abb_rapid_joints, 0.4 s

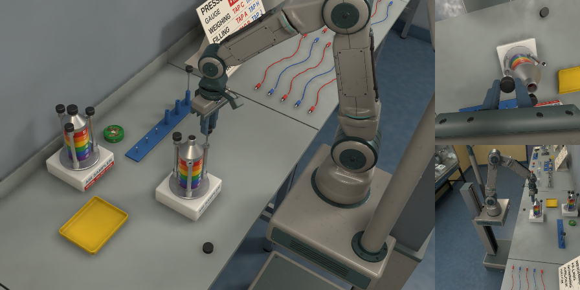R joints -11 13 3 123 -1 44 -158, 441 94 280, 0 0 -100, 13 99 0, 25. Torso joints 614. Base. Camera -51 996 1249, 32 -63 -71, -85 -52 8
MoveAbsJ [-10.9,12.6,3.2,122.9,-0.8,44.4,-158.0], vmax, fine, tool0;
g_MoveTo 24.5;
Set_torso [613.9];
Set_base [0.0,0.0,0.0];

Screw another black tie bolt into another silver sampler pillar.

MoveAbsJ [-10.7,15.5,3.3,124.6,-1.1,39.9,-157.8], vmax, fine, tool0;
g_MoveTo 0.0;
Set_base [0.0,0.1,0.0];
